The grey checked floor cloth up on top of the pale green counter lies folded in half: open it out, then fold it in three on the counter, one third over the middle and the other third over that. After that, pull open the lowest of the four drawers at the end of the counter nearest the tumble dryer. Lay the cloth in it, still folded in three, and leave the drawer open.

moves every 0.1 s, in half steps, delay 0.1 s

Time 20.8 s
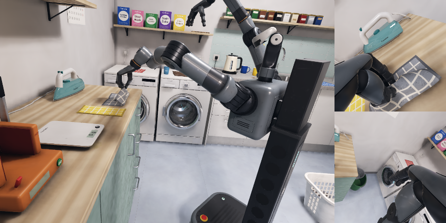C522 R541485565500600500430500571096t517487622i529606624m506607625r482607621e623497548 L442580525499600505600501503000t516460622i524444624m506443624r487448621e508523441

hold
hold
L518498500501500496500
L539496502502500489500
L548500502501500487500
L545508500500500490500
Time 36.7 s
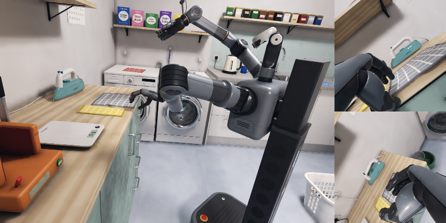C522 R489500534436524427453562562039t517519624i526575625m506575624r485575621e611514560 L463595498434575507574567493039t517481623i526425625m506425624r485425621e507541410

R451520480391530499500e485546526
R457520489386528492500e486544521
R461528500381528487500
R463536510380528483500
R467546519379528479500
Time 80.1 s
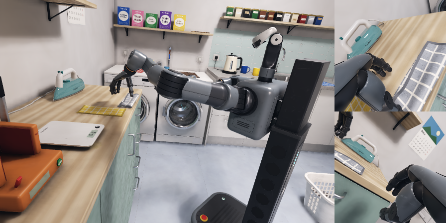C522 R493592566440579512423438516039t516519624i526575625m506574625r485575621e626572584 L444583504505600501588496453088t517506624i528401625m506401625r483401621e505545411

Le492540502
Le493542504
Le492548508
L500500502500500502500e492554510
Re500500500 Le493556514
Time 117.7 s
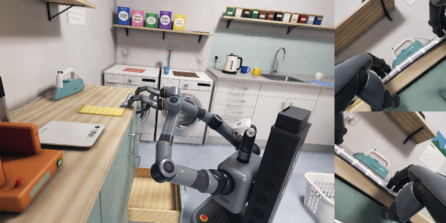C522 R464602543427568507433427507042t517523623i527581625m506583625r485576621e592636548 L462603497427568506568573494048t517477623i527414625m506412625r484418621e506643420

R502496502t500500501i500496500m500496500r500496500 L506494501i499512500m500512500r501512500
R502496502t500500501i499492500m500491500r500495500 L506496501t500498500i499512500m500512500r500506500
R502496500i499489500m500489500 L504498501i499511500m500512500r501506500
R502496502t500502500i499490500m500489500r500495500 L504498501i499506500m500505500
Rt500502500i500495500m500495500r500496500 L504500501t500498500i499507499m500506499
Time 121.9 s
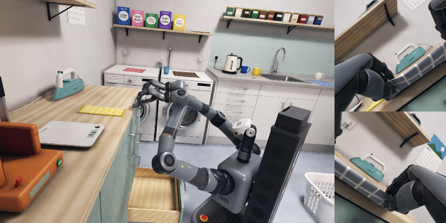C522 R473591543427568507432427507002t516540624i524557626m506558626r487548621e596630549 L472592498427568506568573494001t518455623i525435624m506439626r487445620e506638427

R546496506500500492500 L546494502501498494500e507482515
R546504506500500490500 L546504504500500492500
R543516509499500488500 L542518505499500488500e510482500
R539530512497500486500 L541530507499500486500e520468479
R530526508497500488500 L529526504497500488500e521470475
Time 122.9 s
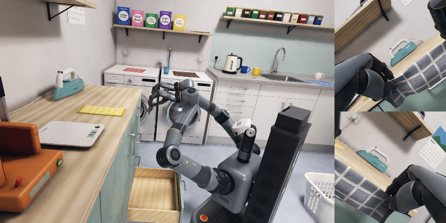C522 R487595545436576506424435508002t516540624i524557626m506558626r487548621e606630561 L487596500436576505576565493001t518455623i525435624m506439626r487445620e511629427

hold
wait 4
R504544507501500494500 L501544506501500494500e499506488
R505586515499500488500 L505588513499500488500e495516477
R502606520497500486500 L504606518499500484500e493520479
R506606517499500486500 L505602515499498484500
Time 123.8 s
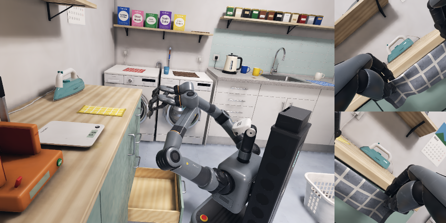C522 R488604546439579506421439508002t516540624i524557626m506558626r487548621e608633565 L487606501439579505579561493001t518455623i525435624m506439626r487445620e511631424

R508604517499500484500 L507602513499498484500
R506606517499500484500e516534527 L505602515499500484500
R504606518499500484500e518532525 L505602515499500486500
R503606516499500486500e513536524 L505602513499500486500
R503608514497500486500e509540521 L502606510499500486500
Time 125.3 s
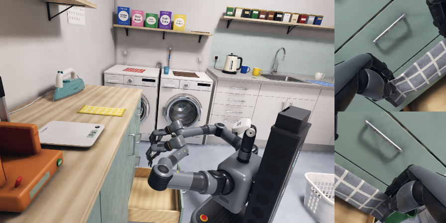C522 R490693556471596503405471510002t516540624i524557626m506558626r487548621e613666579 L489694511472596502596529492001t518455623i525435624m506439626r487445620e503653419

R497594505499500494500 L497590505501500494500
R497588503501500494500 L495588503501500494500
R496588501501500494500 L494588501499500494500
R495588503499500496500e492536492 L494586501499500496500
R495588503499500496500 L495586503501500496500e495532515
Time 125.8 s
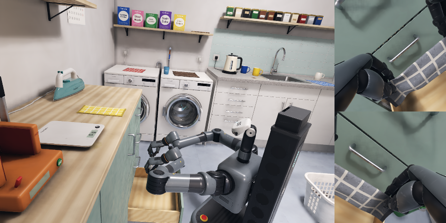C522 R489718556478598502403478510002t516540624i524557626m506558626r487548621e610677578 L488719512479598502597521492001t518455623i525435624m506440626r487445620e500662422

R497586503499500494500 L495588503501500494500e495532515
R497580503499500494500 L495582503e495534515
R498548500 L498550500500502498500e498520509
R500516500 L498518500
hold
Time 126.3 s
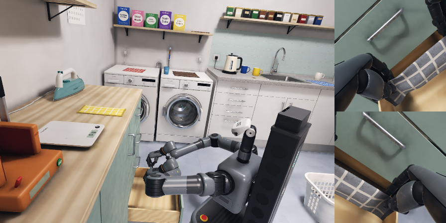C522 R488739557483598501402483510002t516540624i524557626m506558626r487548621e608686575 L487740512483598501598517492001t518455623i525435624m506440626r487445620e499670425

hold
L500498500
hold
hold
R494526501501500504500 L494526499501500504500
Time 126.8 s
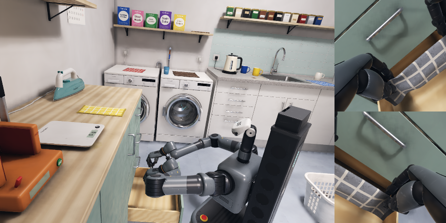C522 R488739557482598501402482510002t516540624i524557626m506558626r487548621e608686575 L487740512482598502598518492001t518455623i525435624m506440626r487445620e499670425

R488554501502500510500 L488554501502500508500
R485570499501500512500 L485570499502500510500
R485566499501500512500 L487566499503500512500
R484562500500500510500 L485564499501500512500e500534518
R482560500502500510500 L482560500500500510500e500528520
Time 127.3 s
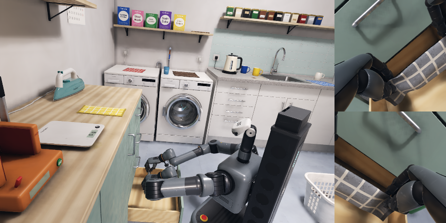C522 R484754557474597502404474510002t516540624i524557626m506558626r487548621e607697571 L484754512474597502596526492001t518455623i525435624m506440626r487445620e499678428

R480554500502500510500 L479554498502500510500e501528516
R477550499500500510500 L477552497502498508500e503530514
R475546499500500510500 L475550499502500508500e503526514
R476546501502500510500 L477548499502500508500
R482546500502502508500 L482546500501500506500
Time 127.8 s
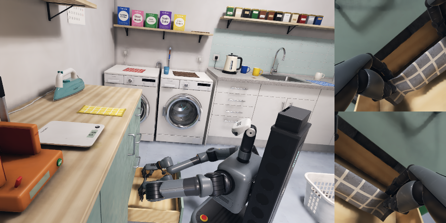C522 R478768557466594503406466509002t516540624i524557626m506558626r487548621e604709560 L477768512466594503594534492001t518455623i525435624m506440626r487445620e499685433

R488542501 L488542501501500504500
R498534500500500498500 L498534498500500500500
R506526501499500494500 L508528500501500494500
R512522499500500492500 L512522499500500490500
R515522501500500490500 L514520499500500490500
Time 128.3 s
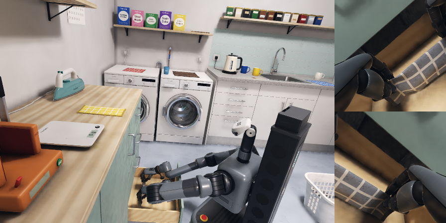C522 R477778557467594503406467510002t516540624i524557626m506558626r487548621e600714551 L476778512467594503594533493001t518455623i525435624m506440626r487445620e500691435

R516516500497500488500 L516518500500500490500
R518516500497500488500 L518516500497500488500
R518516500499500488500 L518514500497500488500e499496504
R516514500499500488500 L516514499499500488500
R510508500 L510508500
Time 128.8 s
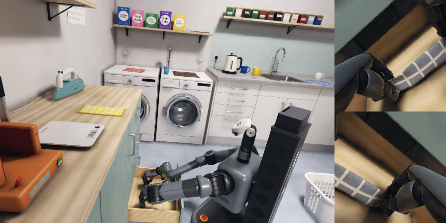C522 R481783557477597502403477510002t516540624i524557626m506558626r487548621e600711554 L481783513477597502597523492001t518455623i525435624m506440626r487445620e500692436

hold
hold
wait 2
R506502501499500496500e500488508 L506502499500500498500
R515506501501500494500e501486514 L512506499499500494500
R516506500501500494500e505492513 L515508501499500494500
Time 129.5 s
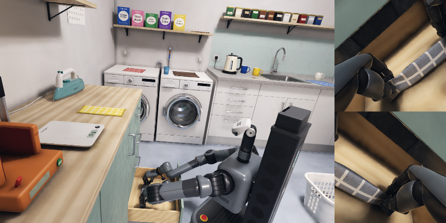C522 R483784557480598502403480510002t516540624i524557626m506558626r487548621e600710555 L483784512480598502598520492001t518455623i525435624m506440626r487445620e500692436

R515506501499500494500 L516508499501500494500
R514506499499500494500 L516508499501500494500
R515506501499500494500 L514506499499500494500
R510506500
hold
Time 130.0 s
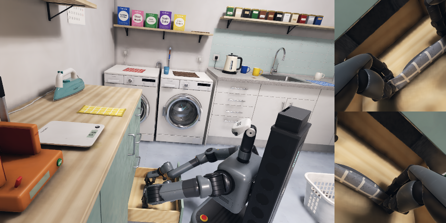C522 R487786557485599501402485511002t516540624i524557626m506558626r487548621e601708558 L487786513486599502599515492001t518455623i525435624m506440626r487445620e501693436

R500500500
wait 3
Rt503515494i499489496m500494497r500503500 Lt500491496i500504498m500506497r500498500
Rt501500498i500501498m500504498r499511501 L502500500t499506500i500498500m500497499r499490501
Rt501483500i501509499m500510499r498522502 Lt499521501i501491501m500489499r499486501
Rt501477500i502517500m500514499r498522500 Lt499526501i501489501m500489499r498482501
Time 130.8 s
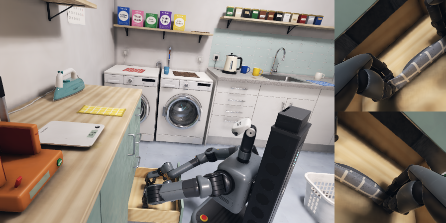C522 R488786557486599501402485511003t516539624i524557626m506559625r487550621e601708558 L487786512486599501599514492002t518456623i525435624m506439625r486442620e501693436

Rt501477500i502517500m500514500 Lt499525501i501490501m500487500
Rt500488500i501513500m500511500r499508499 Lt500513500m500491500r499491500
Rt500496500m500506500r499507500 Li500498500m500495500
Rm500502500
Rt500501500
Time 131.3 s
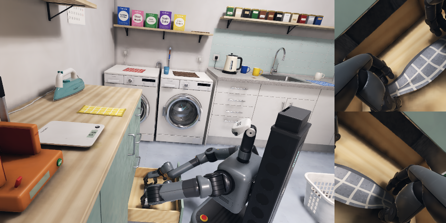C522 R488786557486599501402486511045t517516624i526577625m506577625r485574621e601708558 L487786512486599501599514492043t517483624i526423625m506423625r485423621e501693436

hold
R502498500
hold
R502500502500500498500 L502498500500500498500
R504500501501500496500 L504498499499500496500
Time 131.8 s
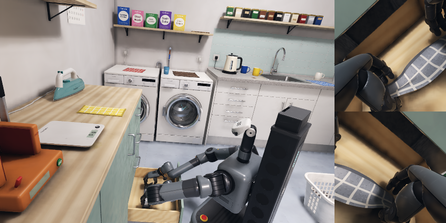C522 R488786557486599501402486511044t517517624i526577625m506577625r485577621e602708559 L487786512486599501599514492043t517483624i526423625m506423625r485422621e501693436

R504498499501500496500 L504498501501500496500
R506498499499500496500 L504498501501500496500
R506498501499500494500 L504498499499500496500
R504498501 L504498501499500496500
R504496499499500496500 L506498501499500496500
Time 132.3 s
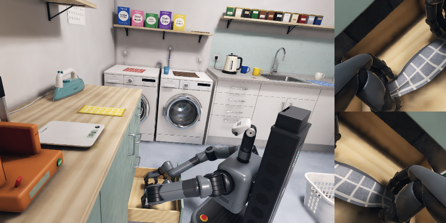C522 R489786557490600501401490511044t517517624i526577625m506577625r485577621e601706560 L489786512490599501599510492043t517483624i526423625m506423625r485422621e501693435

R504498501499500496500 L506498501499500494500
R504498499499498496500 L504496501
R506498499499500494500 L504496499501500496500
L504498499
L502500500500500498500
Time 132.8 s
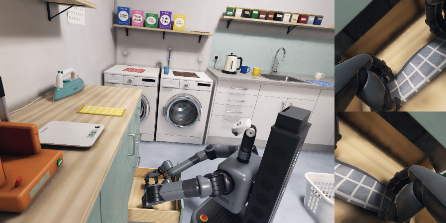C522 R491785557494600500401494511044t517517624i526577625m506577625r485577621e601704561 L490785512494600501599506492043t517483624i526423625m506423625r485422621e500692435

hold
hold
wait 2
R500480500t500495500i500504500m500505500r500505500 L500480500t500505500i500496500m500495500r500496500
R500460500t500490500i501510500m500510500r499510500 L500462500t500510500i501490500m500490500r499490500
R500450502t500484500i501515500m500515500r499514500 L500454500t500515500i501485500m500485500r499486500e494470491
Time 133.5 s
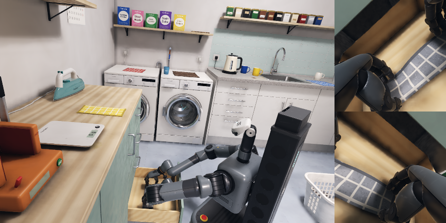C522 R491784557494600500401494511045t517516624i526578625m506578625r485578621e601703561 L490784512495600501600505492045t517484624i526422625m506423625r485422621e500691434

R502450502t500482500i502517500m500518500r499516500 L500452500t500518500i502484500m500483500r499484500
R503434505i501513500r499513499e509456531 L500436498t500514500i501487500m500486500r499487500
R506418509500498502500i501507499e516446537 L501422496500500502500
R509408512 L503410495
R512404516500500502500t500499500 L503406493498500502500
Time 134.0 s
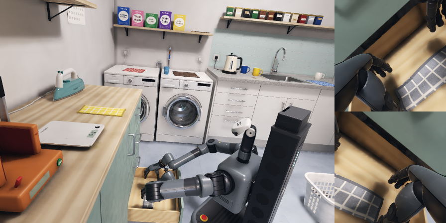C522 R492766558493600501401493510087t517495624i528599625m506598625r483598621e604693569 L491768512494600501599506492087t517505624i528402625m506402625r483402622e499682430

R513406524500502502500 L505406487498506502500
R518410535501502504500 L508406482498512502500e507442456
R521412540501502506500 L510406479500514502500e514442452
R519416539499504506500e534450525 L512412479500514500500e518448449
R514440528e524460517 L509438484500510500500e514464462
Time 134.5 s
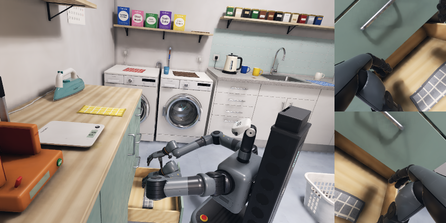C522 R496741565489599502401489511088t517494624i528599624m506599625r483599621e613680579 L492742508492600502598508485088t517506624i528401625m506401625r483401621e500668419

R508462517 L504462491500506500500
R505480511500500500500 L503478493498504500500
R505476511 L503476495498504500500
R506478511500502502500 L506476499500506500500e504524481
R505480511 L506478499500506500500e505568474
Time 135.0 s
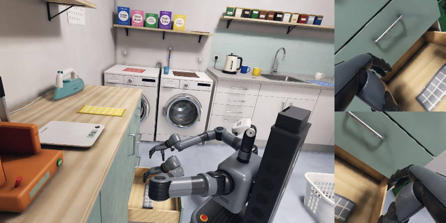C522 R498730571487599502402487513088t517494624i528599624m506599625r483599621e617673581 L494730505492600502597509478088t517506624i528401625m506401625r483401621e503661412

R505478511 L505478497500506500500e507592476
R504480509 L501478494500502502500e509592477
R503486505500500502500 L496484491e509554484
R500500502 Le503520497
hold
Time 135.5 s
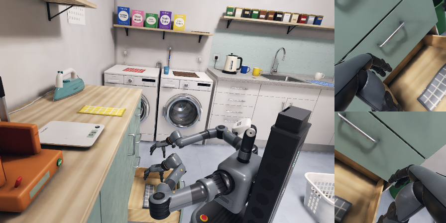C522 R499725573486599502402486514088t517494624i528599624m506599625r483599621e619671582 L495725504492600502596509475088t517506624i528401625m506401625r483401621e505680406

hold
hold
hold
hold
hold
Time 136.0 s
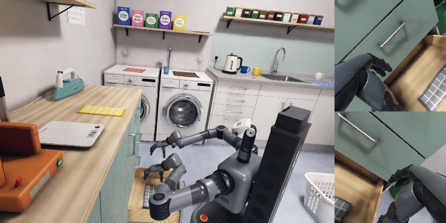C522 R499725573486599502402486514088t517494624i528599624m506599625r483599621e619671582 L495725504491600502596509475088t517506624i528401625m506401625r483401621e505680406

hold
hold
hold
hold
hold
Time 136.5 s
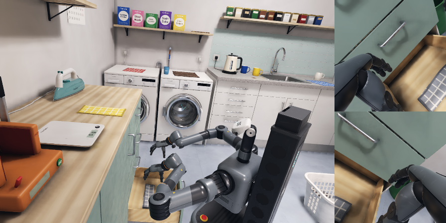C522 R499725573486599502402486514088t517494624i528599624m506599625r483599621e619671582 L495725504491600502596509475088t517506624i528401625m506401625r483401621e505680406

done
